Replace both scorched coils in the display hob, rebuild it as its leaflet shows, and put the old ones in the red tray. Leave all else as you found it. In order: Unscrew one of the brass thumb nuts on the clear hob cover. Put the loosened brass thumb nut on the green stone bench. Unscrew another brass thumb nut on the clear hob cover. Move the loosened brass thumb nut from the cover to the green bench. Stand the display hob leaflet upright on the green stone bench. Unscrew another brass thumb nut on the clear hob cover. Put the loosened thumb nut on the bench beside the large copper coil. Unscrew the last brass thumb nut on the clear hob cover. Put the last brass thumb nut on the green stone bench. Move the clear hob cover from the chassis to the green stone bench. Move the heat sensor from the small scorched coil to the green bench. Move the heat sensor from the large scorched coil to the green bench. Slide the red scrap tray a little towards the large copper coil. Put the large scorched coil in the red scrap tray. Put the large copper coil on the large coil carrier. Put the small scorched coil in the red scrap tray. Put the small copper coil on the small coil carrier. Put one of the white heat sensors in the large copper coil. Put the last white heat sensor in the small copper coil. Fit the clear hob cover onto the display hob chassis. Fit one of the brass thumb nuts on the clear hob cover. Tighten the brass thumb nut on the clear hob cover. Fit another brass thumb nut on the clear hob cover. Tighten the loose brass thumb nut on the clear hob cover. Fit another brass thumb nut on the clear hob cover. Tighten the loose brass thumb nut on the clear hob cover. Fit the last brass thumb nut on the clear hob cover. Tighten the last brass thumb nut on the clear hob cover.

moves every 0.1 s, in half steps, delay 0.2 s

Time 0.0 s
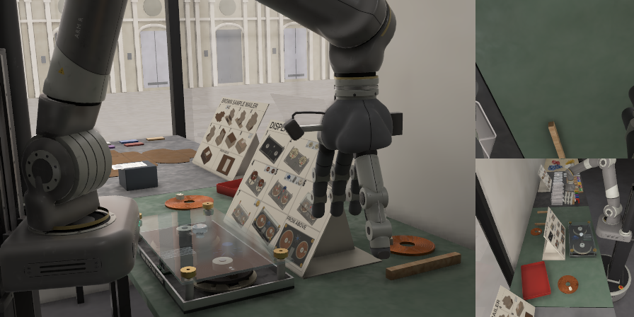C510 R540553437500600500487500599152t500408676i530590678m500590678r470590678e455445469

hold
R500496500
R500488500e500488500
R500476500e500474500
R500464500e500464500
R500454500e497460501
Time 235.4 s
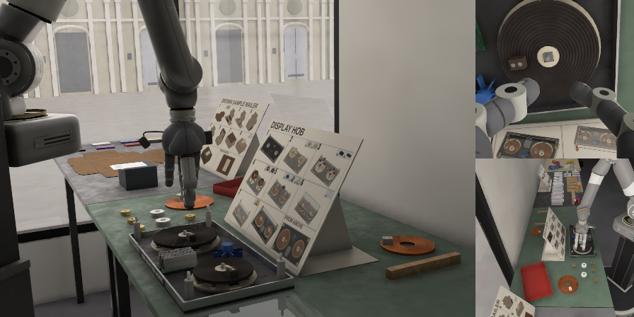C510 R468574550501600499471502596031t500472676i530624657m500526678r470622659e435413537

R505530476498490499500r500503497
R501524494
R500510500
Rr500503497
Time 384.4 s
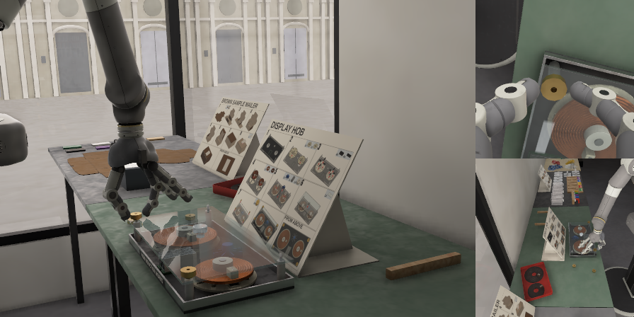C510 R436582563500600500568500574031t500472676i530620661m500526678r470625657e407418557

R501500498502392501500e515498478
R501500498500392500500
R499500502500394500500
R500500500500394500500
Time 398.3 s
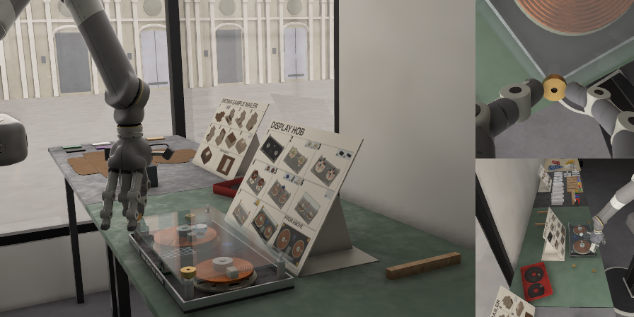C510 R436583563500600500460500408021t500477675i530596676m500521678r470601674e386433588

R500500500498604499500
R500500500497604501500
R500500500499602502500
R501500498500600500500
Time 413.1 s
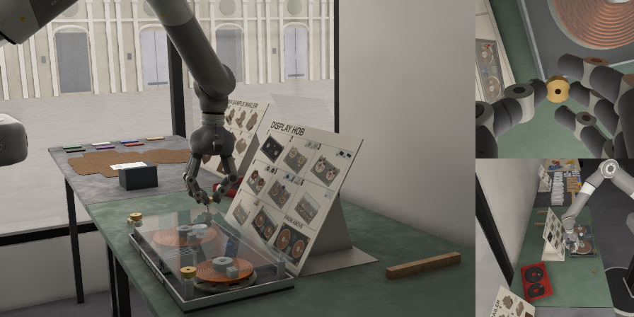C510 R479580582491600497402491484020t500480675i530511675m500524679r470511675e440439534

R500508500
R500510500
R500508500
R498504499
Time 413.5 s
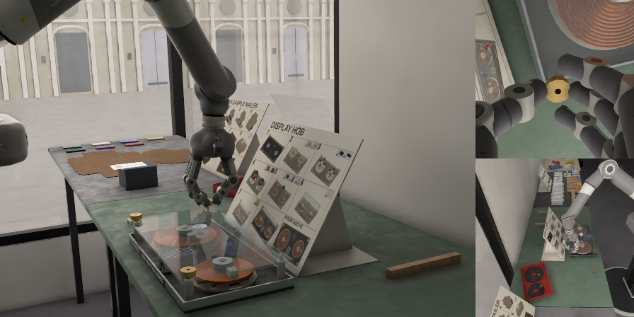C510 R479582582491600498402490484020t500480675i530511675m500524679r470511675e441440534

hold
R500500500m500482494
hold
R500500500500508500500
R499500497500546500500t500511496i500499500m500481493r500499500
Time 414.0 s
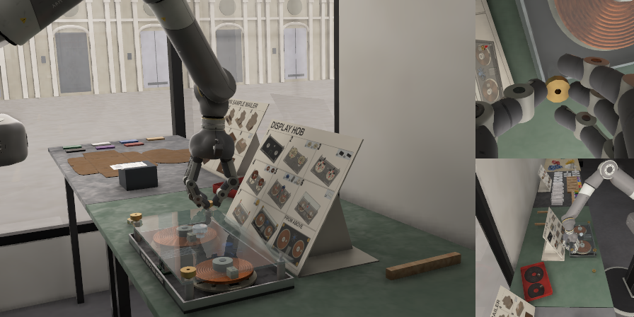C510 R479582582491600498402490484020t500480675i530511675m500524679r470511675e441440534

R500500496500588500500
R498500495500608500500
R498500495500610500500r500499500
R495500496500610500500e477478524
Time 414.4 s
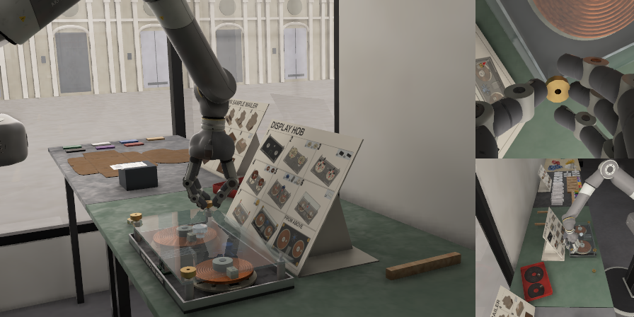C510 R479582581491600502405490529020t500480675i530510675m500524679r470511675e439438535

R495500496500610500500
R495500497500610500500
R495500497500608500500t500510497
R494500499500608500500
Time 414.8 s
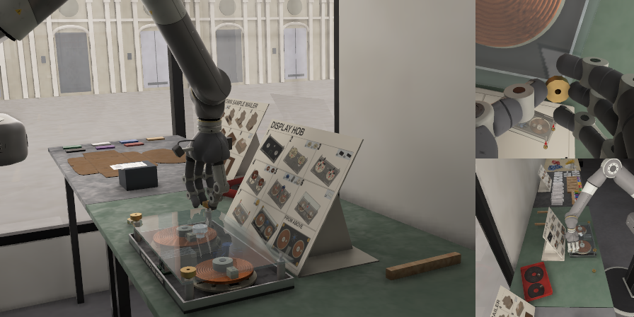C510 R478582581495600508460491591020t500480675i530510675m500524679r470510675e434433541

R496500500500610500500r500501500
R495500502500610500500t500509497
R495500502500610500500i500501501m500482494r500501501
R496500503500610500500t500508498
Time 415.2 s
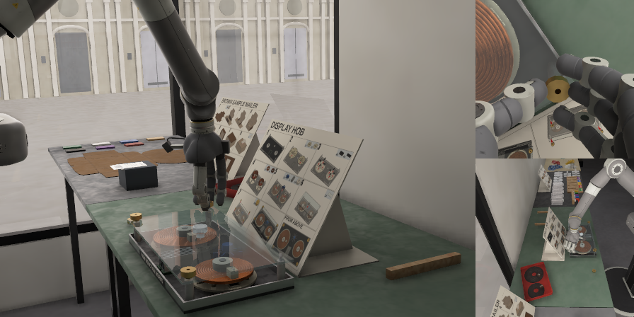C510 R477582581504600509551490585020t500480675i530510675m500524679r470510675e427430551

R496500503500608500500e452506579
R498500504498610499500m500483494
R497500505498610499500t500506498i500501500m500485495r500501500
R500500504498610499500t500505498r500502500
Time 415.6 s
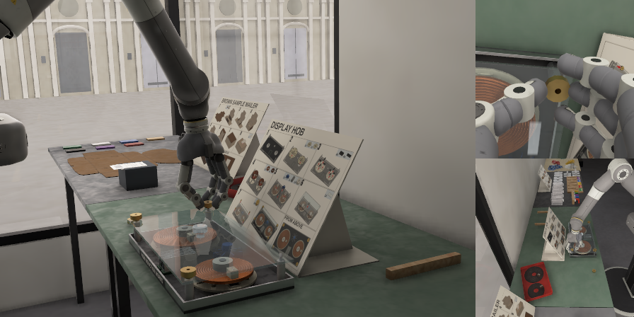C510 R477582581509600504596491528020t500480676i530511676m500524679r470511676e417431568

R501502503500610500500i500502500m500486495
R503502504498608499500m500485495
R503500504498608499500t500506498m500484495
R503500504498610499500t500509497i500499500m500484495r500499500
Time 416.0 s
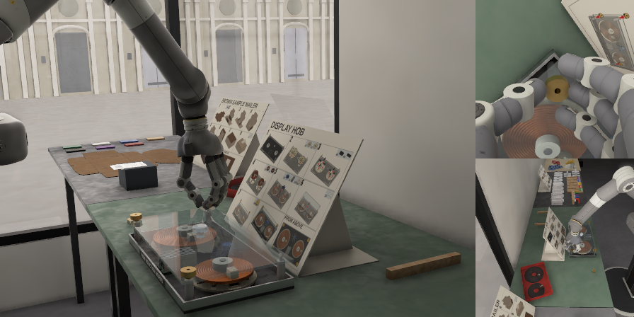C510 R477582582508600496584491446021t500479676i530513676m500524679r470513676e407439584

R504502502500610500500t500510497i500498500m500483495r500498500
R504502500503610499500m500483494
R504500497503608499500
R504500497504608500500t500508497m500485495
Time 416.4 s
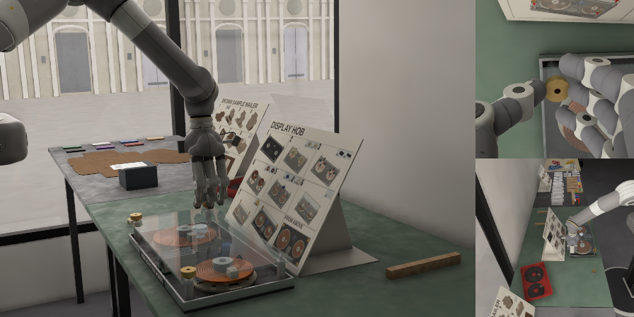C510 R478582583501600492504491400020t500480676i530512676m500524679r470512676e401450595

R502502496505610498500t500507498r500501500
R500500496504610497500t500506498i500501500m500486495
R500500496504608497500m500487496r500502500
R498502495502608496500i500502501m500487496
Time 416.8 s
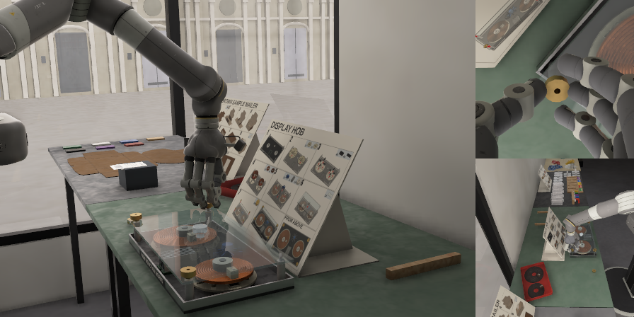C510 R478582582497600496436495424021t500479676i530511676m500523679r470512676e400458600

R497500496502610496500r500501501
R496500498500608496500t500508497m500486495
R496502498500600496500t500509497i500499499r500499500
R498500499500564496500
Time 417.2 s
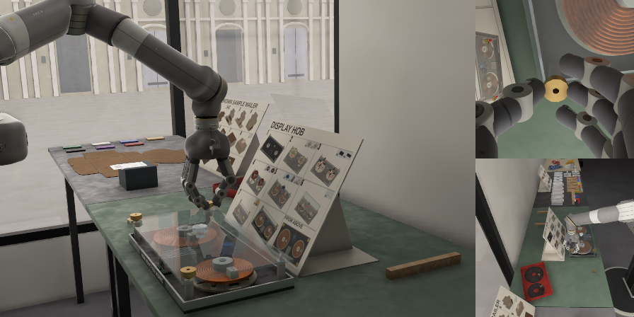C510 R478582582498600500400498497021t500478676i530513677m500522679r470513677e395467605

R498500499
hold
Rt500510497m500487496
Rt500508497m500490497
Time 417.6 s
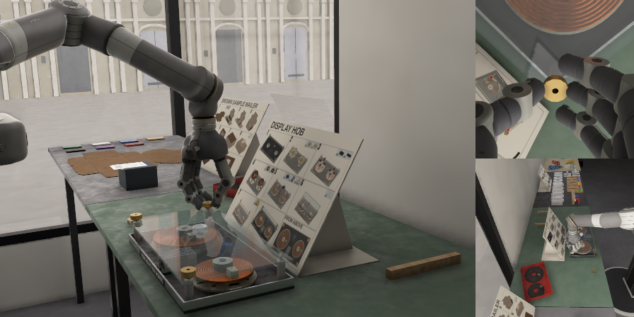C510 R478582582500600500407500536021t500478676i530512676m500522678r470512676e392470607

Rt500503499m500496499
Rt500499500i500501500m500501500r500501500
R498500499500498500500t500498500i500502500m500502500r500502500
R498500499500494500500t500497500i500504500m500503500r500504500
R500500500500484500500t500496500i500505500m500504500r500505500
R500500500500472500500t500494499i500510501m500504500r500510501
